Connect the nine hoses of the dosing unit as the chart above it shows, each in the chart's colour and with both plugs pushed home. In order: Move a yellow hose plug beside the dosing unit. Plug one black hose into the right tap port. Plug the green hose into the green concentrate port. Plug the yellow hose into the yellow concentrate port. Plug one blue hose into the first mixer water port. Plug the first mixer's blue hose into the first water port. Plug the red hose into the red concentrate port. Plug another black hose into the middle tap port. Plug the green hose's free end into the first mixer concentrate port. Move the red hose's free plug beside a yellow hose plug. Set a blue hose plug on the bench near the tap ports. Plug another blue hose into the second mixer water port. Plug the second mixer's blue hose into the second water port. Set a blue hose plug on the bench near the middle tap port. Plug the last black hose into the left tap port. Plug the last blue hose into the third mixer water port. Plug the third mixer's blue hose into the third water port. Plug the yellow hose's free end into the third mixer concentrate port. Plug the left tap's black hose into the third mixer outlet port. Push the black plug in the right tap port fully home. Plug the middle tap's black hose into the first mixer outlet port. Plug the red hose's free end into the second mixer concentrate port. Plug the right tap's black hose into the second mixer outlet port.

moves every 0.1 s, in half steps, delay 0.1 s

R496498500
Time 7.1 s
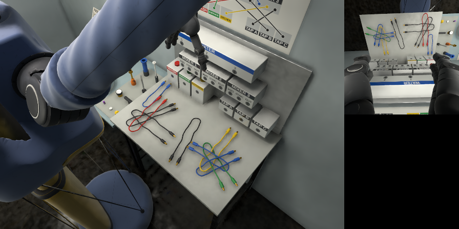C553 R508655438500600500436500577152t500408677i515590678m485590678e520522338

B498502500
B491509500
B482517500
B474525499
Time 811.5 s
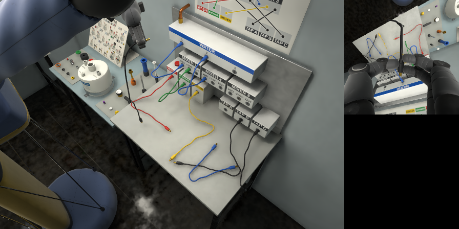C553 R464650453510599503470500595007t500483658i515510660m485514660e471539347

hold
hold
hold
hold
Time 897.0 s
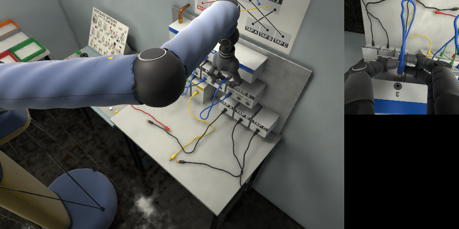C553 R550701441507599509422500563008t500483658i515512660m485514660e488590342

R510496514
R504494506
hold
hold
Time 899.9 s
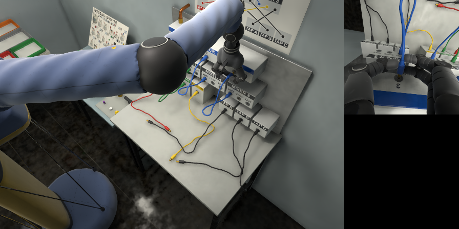C553 R555701446507599509422500563008t500483658i515512660m485514660e488589351

R500496506
R500496506
R500496504
R498496504
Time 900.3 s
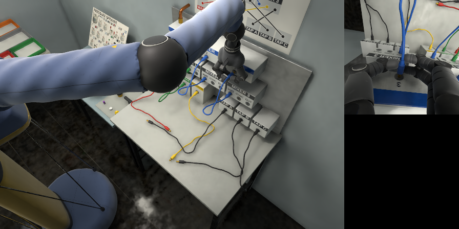C553 R556701447507599509422500563008t500483658i515512660m485514660e489589352

R500498504
R500498506
R500498506
R502496506
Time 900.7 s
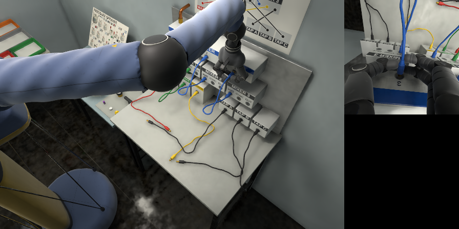C553 R556701448507599509422500563008t500483658i515513660m485514660e489590353

R502496506
R502496508
R502498506
R500496504
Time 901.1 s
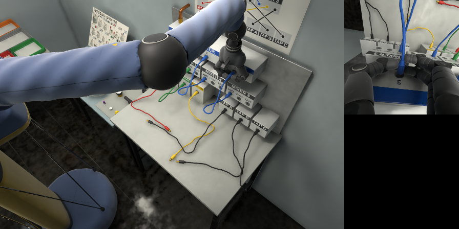C553 R557701449507599509422500563008t500483658i515513660m485514659e489590355

R496496500
hold
R496496500
hold
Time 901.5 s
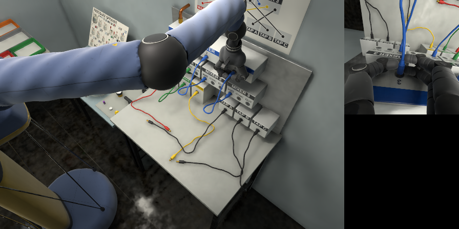C553 R557701449507599509422500563008t500483658i515513660m485514659e489590355

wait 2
Rt500507497
Rt500503499i500499499m500498499
R496496500t500498500i500505500m500503500
Rt500496501i500507500m500505501
Ri500506500m500505501
Rt500497500m500504500
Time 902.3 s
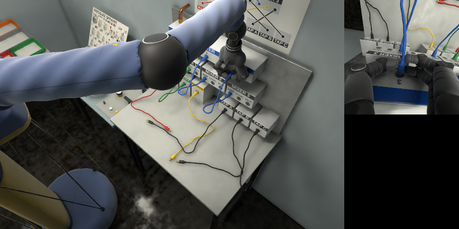C553 R557701449507599509422500563013t500481658i515516660m485517660e489590355

Rt500499500i500501500m500502500
hold
hold
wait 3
R494496498500504500500
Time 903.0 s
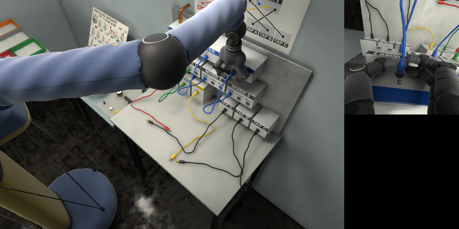C553 R557701449507599509422500563019t500478659i515520660m485520660e489590355

R494494498500510500500
R492492496500514498500
R492492496500514498500
R492492496500516500500
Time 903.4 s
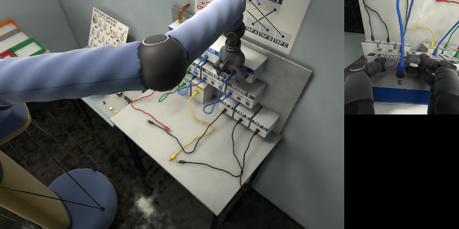C553 R556700448508599508427500568019t500478659i515520660m485520660e489590354

R492492498500516500500
R492492500500512500500
R494494500
hold
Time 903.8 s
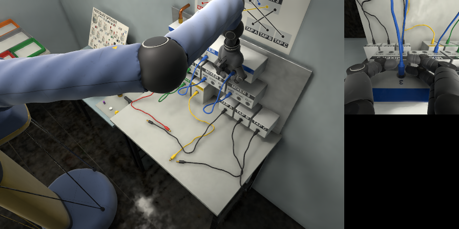C553 R556699448509599508434500575019t500478659i515520660m485520660e489590353

hold
R498500502t500506500i500495500m500495500
R498502502
Ri500495500m500495500
Rt500499500i500495500m500501500
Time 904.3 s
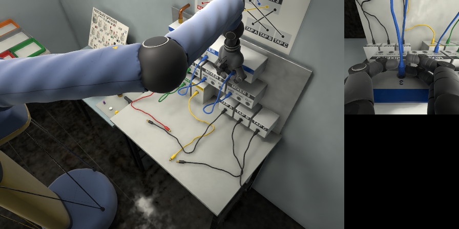C553 R556700448509599508434500575012t500482659i515516660m485518660e489591353

R496498502i500495500
Ri500495500m500500499
Rt500499500i500495500
Ri500495500
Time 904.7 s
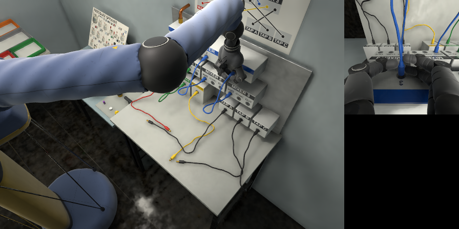C553 R556700448509599508434500575011t500481659i515511660m485518660e489591353

Ri500495500
Ri500494500
Rt500502499i500499499
Rt500506497i500497497m500497498
